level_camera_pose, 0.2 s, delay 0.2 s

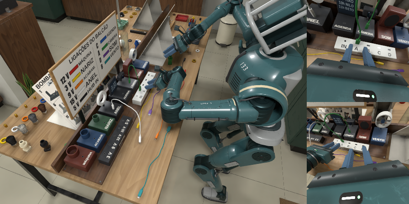R 72 676 1013, -78 62 -8, -11 -1 99, 27. L -29 783 863, -75 61 27, 34 0 94, 31. Base. Camera 886, 0 73 68, 100 0 0
R518669503422562492489499599027 L493696466425561527534500594031 B500500500

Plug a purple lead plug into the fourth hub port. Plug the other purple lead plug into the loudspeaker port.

R518673505431571491478491597025 L498690461434570525546511588029
